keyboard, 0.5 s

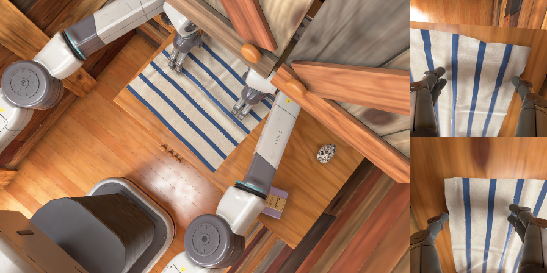R 131 966 239, 1 100 0, -63 1 -77, 109, tips 0 -64 146, 12 62 147, -12 62 147. L -45 966 377, 0 100 1, 63 -1 77, 119, tips 0 69 145, 12 -67 147, -12 -67 147. Camera 997, 0 99 13, 100 0 0

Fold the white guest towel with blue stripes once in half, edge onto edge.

R> a46 r20 s72 e1 x35 thumb 0 9 0 index 0 -17 0 middle 0 -17 0 L> a63 r19 s41 e1 x36 thumb 0 -9 0 index 0 18 0 middle 0 18 0
